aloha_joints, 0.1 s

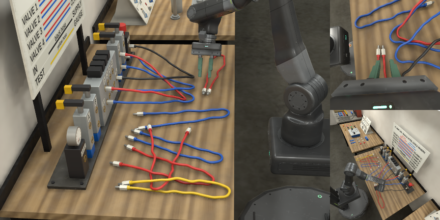R joints 32 29 88 27 78 -126, 421 -175 54, 5 50 -86, 100 -9 0, 26. Torso joints 324. Base. Camera 302 1563 1025, 13 -83 -54, -99 -13 -5
[0.556, 0.507, 1.542, 0.477, 1.369, -2.201, 0.24, 0.324, 0.000, 0.000, 0.000]

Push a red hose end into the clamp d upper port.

[0.563, 0.546, 1.545, 0.478, 1.333, -2.226, 0.24, 0.324, 0.000, 0.000, 0.000]
